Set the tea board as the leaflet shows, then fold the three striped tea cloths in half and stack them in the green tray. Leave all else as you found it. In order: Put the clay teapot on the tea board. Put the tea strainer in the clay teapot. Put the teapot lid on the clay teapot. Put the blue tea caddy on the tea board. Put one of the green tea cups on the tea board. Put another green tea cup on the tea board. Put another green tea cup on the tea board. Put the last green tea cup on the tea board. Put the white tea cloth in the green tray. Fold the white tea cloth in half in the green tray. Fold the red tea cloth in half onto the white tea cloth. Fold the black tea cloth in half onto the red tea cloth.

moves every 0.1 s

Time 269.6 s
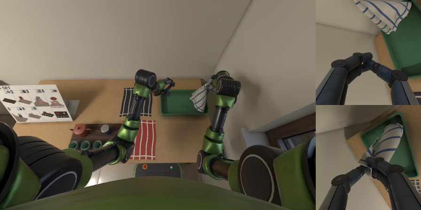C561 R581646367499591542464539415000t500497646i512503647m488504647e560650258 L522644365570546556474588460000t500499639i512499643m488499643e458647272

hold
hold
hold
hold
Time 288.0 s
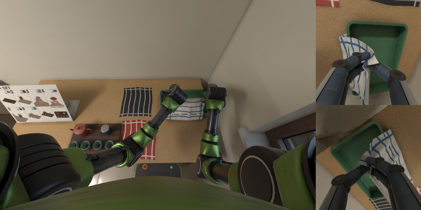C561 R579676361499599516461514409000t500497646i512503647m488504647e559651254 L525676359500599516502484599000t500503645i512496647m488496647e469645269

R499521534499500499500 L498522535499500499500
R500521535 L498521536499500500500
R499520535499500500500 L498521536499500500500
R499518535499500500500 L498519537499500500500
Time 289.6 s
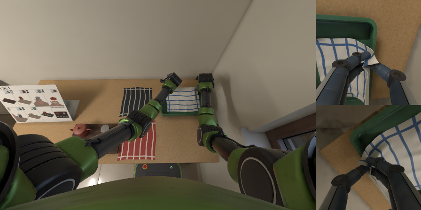C561 R579693396500599514461513409000t500497646i512503647m488504647e562641286 L525693395500599514502486599000t500503645i512496647m488496647e479629296

hold
hold
hold
R500499497 L498499497
R499499495501499500500 L498498494501500500500
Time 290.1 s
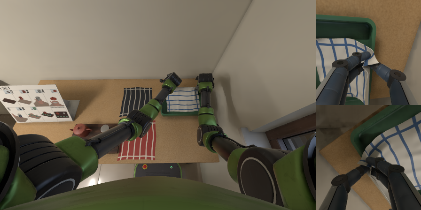C561 R578693396500599514461513409000t500497646i512503647m488504647e562641286 L525693395500599514502486599000t500503645i512496647m488496647e479628296

R499498490502498500500 L498498490502500500500
R499497486503496499500 L498498486503500500500
R499497481503495499500 L498498481503500500500
R499497478504494499500 L498497478504500500500
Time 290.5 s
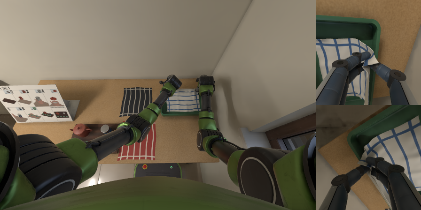C561 R578693392500599517465516408000t500497646i512503647m488504647e562643281 L524692391500599517502483599000t500503645i512496647m488496647e477632292

R499498475505494499500 L498498474505500500500
R499499473505495499500 L498500472505500500500
R499501471505496499500 L498502471505500500500
R499503471505498499500 L499503471505500500500
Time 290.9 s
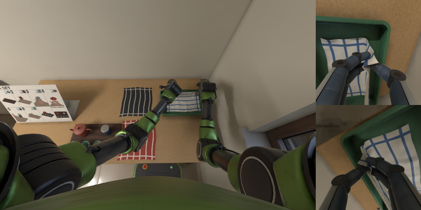C561 R578693384500598522470521407000t500497646i512503647m488504647e561647271 L524692382500597523502477597000t500503645i512496647m488496647e474638283

R500506471506499500500 L499506472505500500500
R500508472505500500500 L499508473505500500500
R500510473505500500500 L499511473505500500500
R500512474 L499512474504500500500
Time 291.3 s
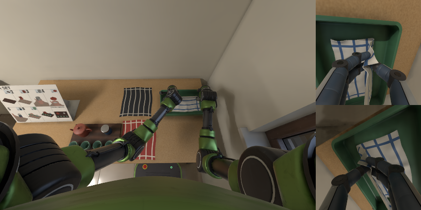C561 R578695375500596528471527408000t500497646i512503647m488504647e560650259 L524695374500596528502472596000t500503645i512496647m488496647e471643275

R500515476503500500500 L499515476503500500500
R500516478503500500500 L499517478502500500500
R499518480 L499518480
R499518482 L500518482
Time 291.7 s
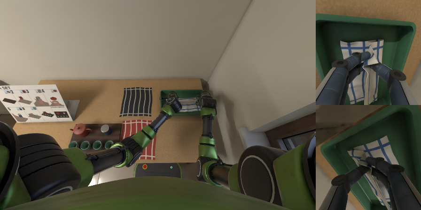C561 R579701369500595531471529409000t500497646i512503647m488504647e558651251 L525701368500595530502470595000t500503645i512496647m488496647e468646269

R499518485499500500500 L499518485
R500516488 L499517488
R500514490 L499514490499500500500
R500511492 L499512492
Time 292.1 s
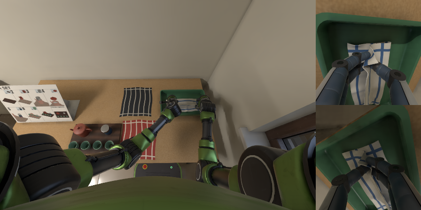C561 R579706365499596530471528409000t500497646i512503647m488504647e558651247 L525706364500595530502470595000t500503645i512496647m488496647e467647267

R499508494 L499508494
R499506496 L499506495
R499503497
hold
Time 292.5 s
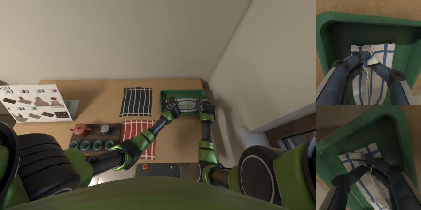C561 R579708364500596530470528409000t500497646i512503647m488504647e558652246 L525708363500596529502471596000t500503645i512496647m488496647e467647266

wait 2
Rt500530479i500476486m500476486 Lt500472481i500525486m500524486
Rt500522486i500484491m500483491 Lt500480487i500517490m500517490
Rt500504496i500498497m500497497 Lt500497496i500503496m500503496
Rt500491500i500509500m500507500 Lt500510500i500492499m500493499
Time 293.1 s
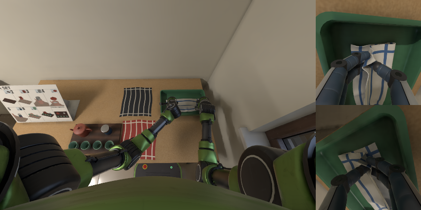C561 R579708364500596530471528409000t500496645i512504646m488505646e558652246 L525708362500596529502471596000t500504644i512495646m488494646e467647266

Rt500489500i500510500m500509500 Lt500512501i500491500m500491500
Rt500489501i500510501m500509501 Lt500512502i500491501m500492500
Rt500494500i500505500m500505500 Lt500506502i500495501
Rt500499500i500501500m500501500 Lt500501500i500499500m500499500
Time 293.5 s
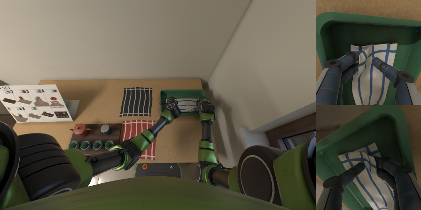C561 R579708364500596530471528409012t500485645i512514646m488514647e558652246 L525708362500596529502471596013t500516645i512486646m488486646e467647266

Rt500497500i500503500m500503500 Lt500503500i500497500m500497500
hold
R500497499t500497500i500503500m500503500 L499497499i500497500m500497500
R500496498499500500500i500502500 L499496498499500500500
R500494496497501500500t500498500i500502500m500502500 L499494497498500500500t500501500i500498500m500498500
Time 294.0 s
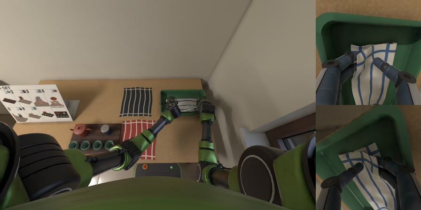C561 R579708363499596529471528409018t500482646i512517646m488517647e558652246 L525708362500596529502471596018t500518645i512483646m488483646e466647266

R499492494495502500500 L499492494496500500500t500501500
R499488492494502500500t500498500i500502500m500502500 L500488492494500500500t500502500i500498500m500498500
R499485489493502501500 L500485489493500500500i500498500
R499482486492502501500t500498500i500503500m500503500 L500483486492500500500t500503500i500497500m500497500
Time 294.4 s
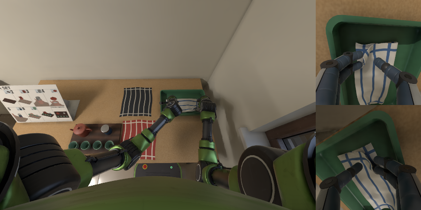C561 R579704361500597523468521408022t500480646i512519646m488519647e558652247 L525704360500597523502477597022t500520645i512481646m488481646e466647266

R499480483492502500500i500502500m500502500 L500480483492500500500t500502500i500498500
R499478482492501500500t500496500i500504500m500504500 L499478482492500500500t500503500i500497500m500496500
R499476484493500500500t500497500 L499476484493500500500
R500474486495500500500t500496500i500503500m500503500 L499474486495500500500t500504500i500496500m500496500
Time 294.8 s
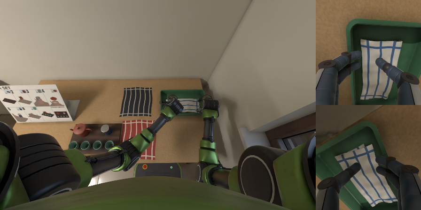C561 R579698355500599515467514407029t500476646i512523647m488523647e558652246 L525697354500599515502485599029t500523645i512478647m488477646e466647265

R500474490496500500500i500503500m500503500 L500474490496500500500
R500474492497500500500t500497500i500504500m500504500 L500474492497500500500t500504500i500496500m500497500
R499476494497500500500i500503500 L500476494497500500500
R499478495497500500500t500497500i500503500m500503500 L499478495497500500500t500502500i500497500m500497500
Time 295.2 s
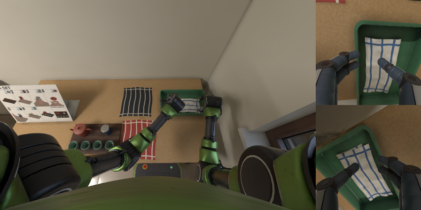C561 R579690353500599511467510406036t500473646i512526647m488526647e558652246 L525690352500599511502489599036t500528646i512474647m488474646e466647265

R499482495 L499482496
R499485496498500500500 L499485496498500500500t500501500
R499488497 L499489497t500501500
R499491498 L499491497
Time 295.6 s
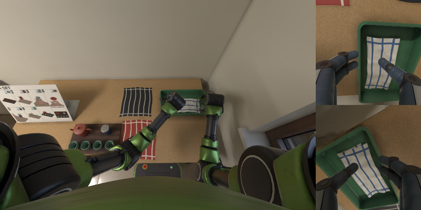C561 R579685352500600509467508406039t500471646i512528647m488528647e558651247 L525685351500600509502491600039t500529646i512472647m488472646e467647266

hold
hold
hold
hold
B500504500
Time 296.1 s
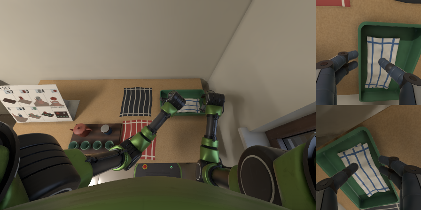C561 R579684352500600509467508406039t500471646i512528647m488528647e558651248 L525684351500600509502491600039t500529646i512472647m488472646e467647266

B499514500
B499525500
L496499499 B499528500
B500519500
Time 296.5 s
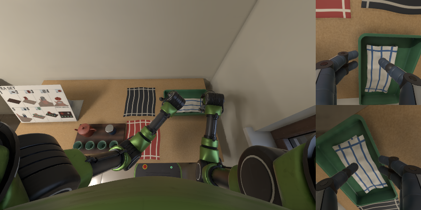C561 R576688351500600509466508406039t500471646i512528647m488528647e556656247 L522688350500600509503491600039t500529646i512472647m488472646e464651266

hold
hold
hold
hold
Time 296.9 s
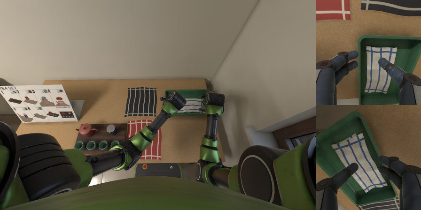C561 R577691354499600509467508406039t500471646i512528647m488528647e555658249 L523690352500600509502491600039t500529646i512472647m488472646e464653268

hold
hold
hold
R500499499
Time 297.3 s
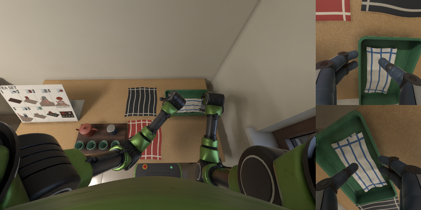C561 R577690354500600509467508406039t500471646i512528647m488528647e556658249 L523690352500600509502491600039t500529646i512472647m488472646e465653268

hold
hold
hold
hold
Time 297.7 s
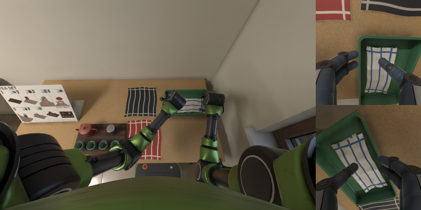C561 R576690354500600509467508406039t500471646i512528647m488528647e555658249 L522690352500600509502491600039t500529646i512472647m488472646e464653268

R493499496500499500500t500499500i500501500m500501500 L493499496t500501500i500499500m500499500
R486499492t500497500i500503500m500503500 L487499492t500503500i500497500m500497500
R475499485499497500500 L477499485499499500500
R466499479499496499500t500497500i500503500m500503500 L469499480t500504500i500496500m500496500
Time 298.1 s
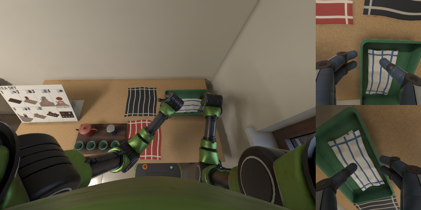C561 R572690351499600508469508405044t500469646i512530647m488530647e555658247 L518690350500600508501492600044t500531646i512470647m488470646e462654265

R457499474499495499500t500497500i500504500m500504500 L460500474t500503500i500496500m500496500
R451499471499494499500t500497500 L455500471499499500500t500504500i500496500m500496500
R447499469498494500500t500496500i500504500m500504500 L451500469498499500500t500504500i500496500m500496500
R446500468498494500500i500503500 L450499469t500504500i500496500m500496500
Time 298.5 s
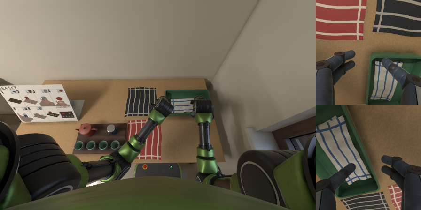C561 R557690342500600507475507403052t500465646i512534647m488534647e555658238 L504690341500600507500493600053t500536646i512466647m488465646e453657256

R447500468498494500500t500495500i500505500m500505500 L450500469498499500500t500504500i500496500m500496500
R447500468498494500500 L451500469498499500500t500504500i500496500m500496500
R447499468498494500500t500495500i500505500m500505500 L451500468t500504500i500495500m500496500
R447500468498494500500 L451500468498499500500t500504500m500496500
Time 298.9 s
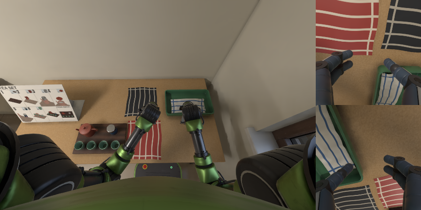C561 R540690332501600505482505402061t500460646i512539647m488539647e558657231 L489690331501600505500495600062t500540646i512461647m488461646e442658243

R447501468498494500500t500495500i500505500m500505500 L451501468t500505500i500495500m500495500
R447503468498493500500 L451503468498499501500
R448507468498493501500t500495500i500506500m500506500 L453507468498499501500t500505500i500495500m500495500
R449510468498493501500i500504500m500504500 L454510467
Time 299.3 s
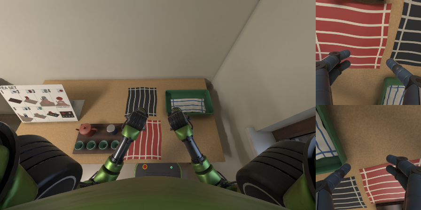C561 R523692322501600504489504401072t500455646i512544647m488544647e563656230 L473692321500600503498497600072t500545646i512456647m488456646e435656229

R450514467497493501500t500495500i500505500m500506500 L455514467498500500500t500505500i500495500m500495500
R451516467497493501500t500496500i500504500 L456516466497500500500i500496500m500496500
R452519467497492500500t500494500i500506500m500506500 L458519467t500505500i500494500m500494500
R454522469497492500500 L460522468497500501500i500496500m500496500
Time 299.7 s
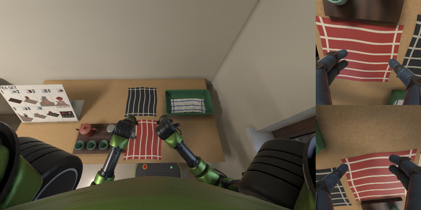C561 R505694316501600501496501400083t500449646i512550647m488550647e564654237 L457695315501600500499500600083t500550646i512451647m488451647e430648218

R461530474 L466529474t500503500i500496500m500496500
R471536481498496501500t500498500 L474536480t500502500i500498500m500498500
R483538489i500501500 L485539488
R492536495 L493536494
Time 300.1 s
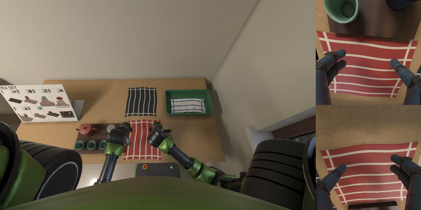C561 R495706310501600499501499400087t500447646i512551647m488551647e564654241 L449706309500600499499501600087t500553646i512448647m488448647e434644208

R498529498 L498529498500500500500
R500521499 L500521499
R501512499 L500512500
hold
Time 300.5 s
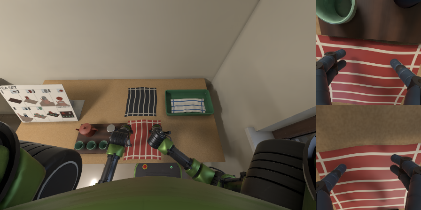C561 R495712310500600499501499400087t500447646i512552647m488551647e564654241 L448713309500600499499501600088t500553646i512448647m488448647e435644208

R501502500
L500500499
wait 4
L501500500
L502500501
